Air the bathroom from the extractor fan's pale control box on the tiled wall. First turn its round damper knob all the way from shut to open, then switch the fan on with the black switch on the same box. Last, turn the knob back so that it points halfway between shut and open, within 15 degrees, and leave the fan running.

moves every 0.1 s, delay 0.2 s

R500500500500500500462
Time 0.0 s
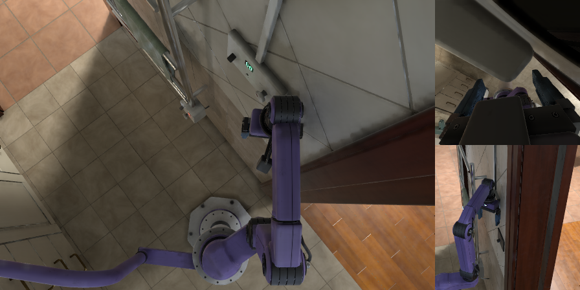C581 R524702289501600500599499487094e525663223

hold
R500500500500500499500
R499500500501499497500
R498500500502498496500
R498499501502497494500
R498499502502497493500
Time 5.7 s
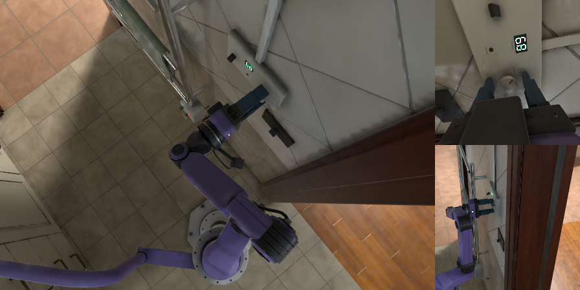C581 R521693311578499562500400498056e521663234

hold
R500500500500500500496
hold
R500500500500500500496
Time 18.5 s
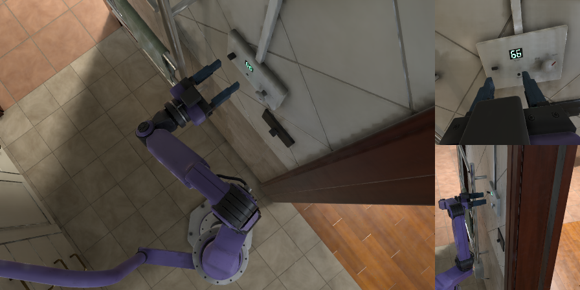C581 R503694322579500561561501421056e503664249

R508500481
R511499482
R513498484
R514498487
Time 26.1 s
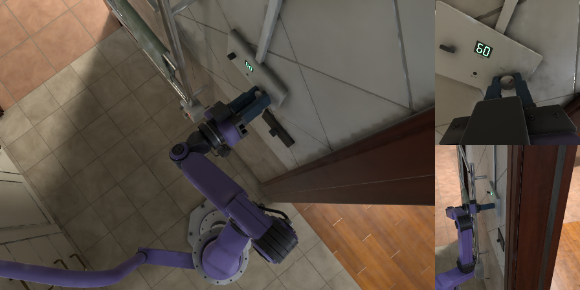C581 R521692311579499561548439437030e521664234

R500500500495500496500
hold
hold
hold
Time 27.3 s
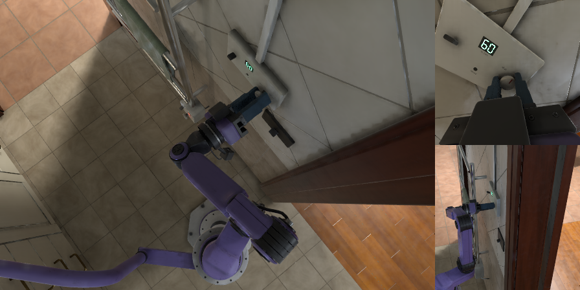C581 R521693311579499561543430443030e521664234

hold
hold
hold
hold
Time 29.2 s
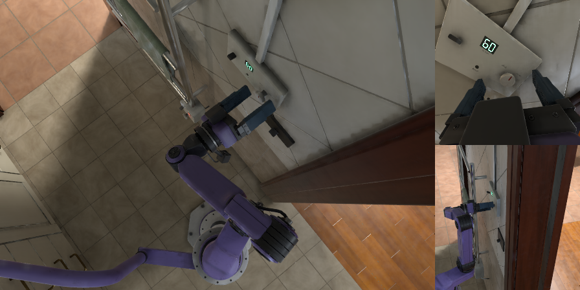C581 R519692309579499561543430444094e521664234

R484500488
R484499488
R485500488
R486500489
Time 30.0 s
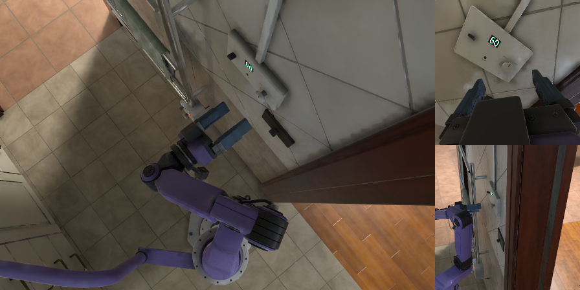C581 R506692299579499561543430444094e517664239

R498501497e496498495
Re497497495
Re497496496
Re497496496
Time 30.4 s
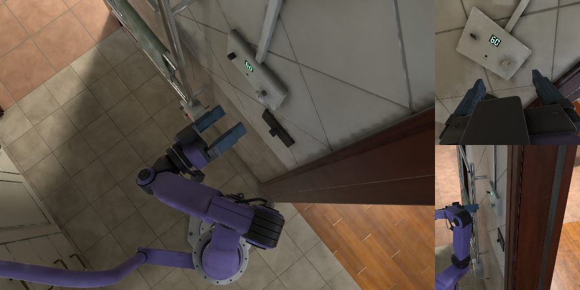C581 R504692297579499561543430443094e516664239

hold
hold
hold
hold
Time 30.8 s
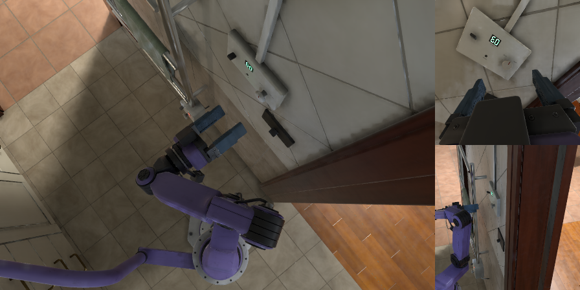C581 R504692297579499561543430443094e516664239

hold
hold
hold
hold
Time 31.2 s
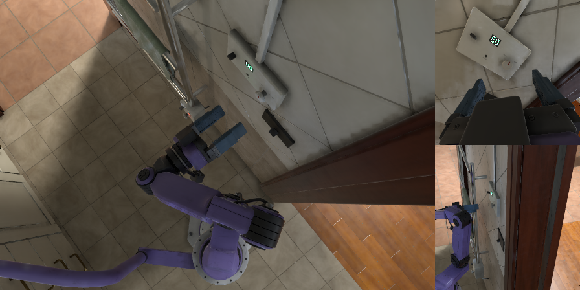C581 R504692297579499561543430443094e516664239

hold
hold
hold
hold
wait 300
done
